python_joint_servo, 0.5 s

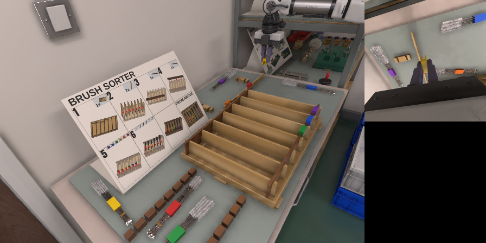R joints 59 99 -90 66 -82 93 -82, 818 -273 943, 1 -1 -100, -100 0 -1, 12. Torso joints 599. Base. Camera 455 673 1308, 58 -57 -58, -75 -65 -10
arm.servo_j([1.022, 1.731, -1.567, 1.152, -1.437, 1.630, -1.434])
arm.gripper.move(0.012)
torso.move(0.599)
base.move(0.000, 0.000, 0.000)

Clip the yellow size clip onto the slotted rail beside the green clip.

arm.servo_j([1.145, 1.752, -1.513, 1.614, -1.390, 1.616, -1.090])
arm.gripper.move(0.000)
torso.move(0.595)
